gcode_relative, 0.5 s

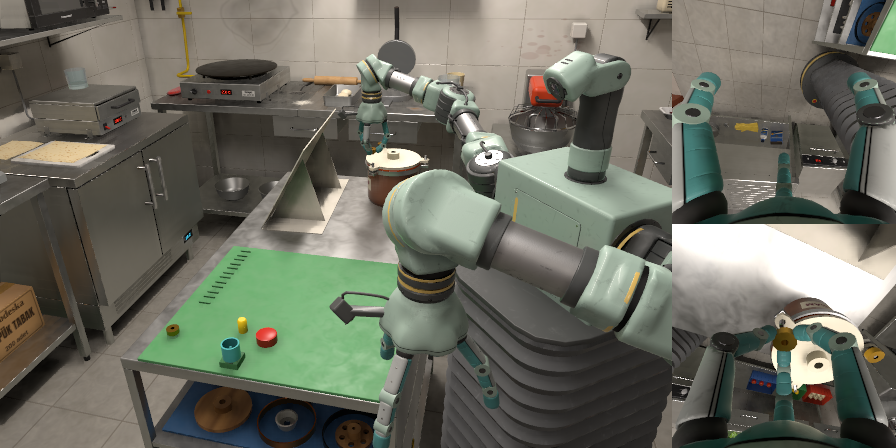R 45 -798 204, 0 0 -100, -72 -70 0, 23, tips 0 -18 146, 17 10 146, -17 10 146. L 490 235 303, 0 0 -100, 0 -100 0, 142, tips 0 82 147, 71 -41 147, -71 -41 147. Base. Camera 753 643 779, -33 -82 -46, -92 39 -3

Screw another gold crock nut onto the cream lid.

T1 G91 G1 X1.1 Y0.4 Z-17.9 A0.0 B0.0 C0.0 S7.8
